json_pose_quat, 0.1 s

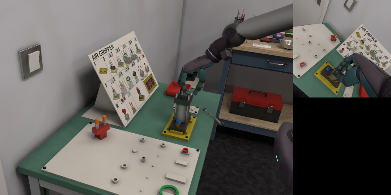R 467 -20 167, -1 0 -100, 98 18 -1, 14, tips 15 32 124, 24 61 125, 6 61 125, -10 40 66, -21 39 59. Base. Camera 344 881 588, 27 -85 -46, -94 -33 6
{"arm": {"position": [0.467, -0.020, 0.167], "rotation": [0.004, -0.640, -0.768, 0.005], "gripper": 0.014, "thumb": [0.015, 0.032, 0.124], "index": [0.024, 0.061, 0.125], "middle": [0.006, 0.061, 0.125], "ring": [-0.010, 0.040, 0.066], "little": [-0.021, 0.039, 0.059]}, "base": [0.000, 0.000, 0.000]}

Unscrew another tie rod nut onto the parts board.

{"arm": {"position": [0.469, -0.018, 0.169], "rotation": [-0.001, -0.746, -0.665, 0.003], "middle": [0.006, 0.062, 0.125]}}
